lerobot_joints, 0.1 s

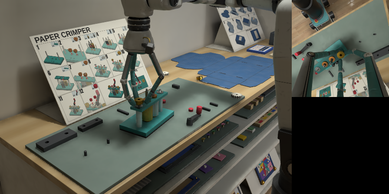R joints 98 15 -87 118 95 -90 70, 437 106 111, 0 2 -100, 83 56 1, 31, tips 0 -21 199, 19 11 199, -19 10 199. Torso joints 304. Base. Camera -152 692 485, 63 -66 -40, -72 -69 -1
{"j1.pos": 98.0, "j2.pos": 14.6, "j3.pos": -87.0, "j4.pos": 118.1, "j5.pos": 94.7, "j6.pos": -90.5, "j7.pos": 69.8, "grip.pos": 17, "thumb_x.pos": 0.0, "thumb_y.pos": -21.4, "thumb_z.pos": 198.8, "index_x.pos": 19.5, "index_y.pos": 11.2, "index_z.pos": 199.2, "middle_x.pos": -18.5, "middle_y.pos": 10.3, "middle_z.pos": 198.9, "t1.pos": 303.9, "forward.pos": 0.0, "left.pos": 0.0, "turn_left.pos": 0.0}

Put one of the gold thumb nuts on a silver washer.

{"j1.pos": 97.3, "j2.pos": 14.1, "j3.pos": -86.3, "j4.pos": 117.1, "j5.pos": 95.2, "j6.pos": -91.4, "j7.pos": 32.4, "grip.pos": 18, "thumb_x.pos": 0.0, "thumb_y.pos": -22.0, "thumb_z.pos": 198.6, "index_x.pos": 20.5, "index_y.pos": 12.0, "index_z.pos": 198.4, "middle_x.pos": -19.0, "middle_y.pos": 10.7, "middle_z.pos": 198.9, "t1.pos": 303.4, "forward.pos": 0.0, "left.pos": -0.1, "turn_left.pos": 0.0}
